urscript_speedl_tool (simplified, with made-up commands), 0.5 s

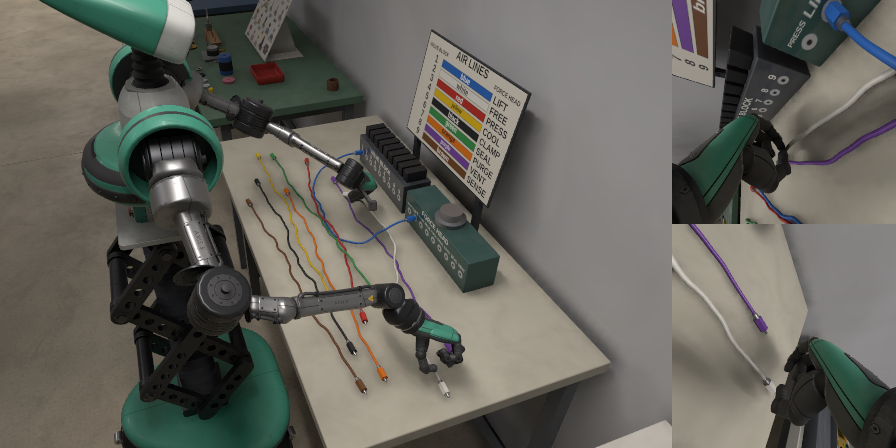R 220 942 719, 17 86 -48, 94 1 34, 11, tips 18 29 106, 18 65 108, 7 43 74, -10 40 66, -21 39 60. L 57 945 1350, -33 87 38, -76 -1 -65, 0, tips 17 -46 107, 18 -60 109, 7 -43 71, -10 -40 63, -21 -39 57. Base. Camera 982, 0 61 79, 100 0 0

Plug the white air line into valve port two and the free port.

right: speedl(in_tool([0.000, 0.000, 0.000, 0.00, 0.00, 0.00]), a=5)
right: rq_move(226)
right: set_thumb([0.000, 0.000, 0.000])
right: set_index([0.000, 0.000, 0.000])
right: set_middle([0.000, 0.000, 0.000])
right: set_ring([0.000, 0.000, 0.000])
right: set_little([0.000, 0.000, 0.000])
left: speedl(in_tool([-0.025, -0.030, -0.023, 0.15, 0.00, 0.26]), a=5)
left: rq_move(255)
left: set_thumb([0.000, 0.000, 0.000])
left: set_index([0.000, 0.000, 0.000])
left: set_middle([0.001, 0.000, -0.008])
left: set_ring([0.000, 0.000, -0.009])
left: set_little([-0.001, -0.002, -0.007])
set_base([0.000, 0.000, 0.000])
